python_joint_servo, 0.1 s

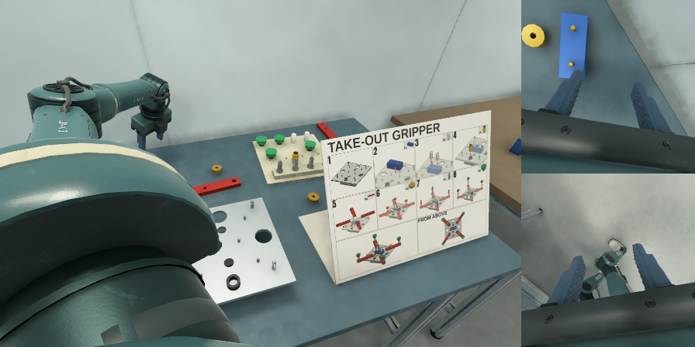R joints 98 97 -94 124 -89 93 -110, 309 -421 167, 0 0 -100, -68 -73 0, 60. L joints 44 85 -61 45 -105 68 76, 263 825 74, -14 38 -91, 94 34 0, 62. Torso joints 405. Base. Head 50 40. Camera 84 65 523, 49 59 -64, 76 -64 0
right.servo_j([1.708, 1.690, -1.645, 2.163, -1.553, 1.630, -1.922])
right.gripper.move(0.060)
left.servo_j([0.770, 1.482, -1.061, 0.789, -1.826, 1.191, 1.322])
left.gripper.move(0.062)
torso.move(0.405)
base.move(0.000, 0.000, 0.000)
head.move(0.871, 0.699)

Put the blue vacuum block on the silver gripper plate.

right.servo_j([1.708, 1.691, -1.645, 2.163, -1.553, 1.630, -1.922])
left.servo_j([0.726, 1.527, -1.079, 0.831, -1.776, 1.173, 1.364])
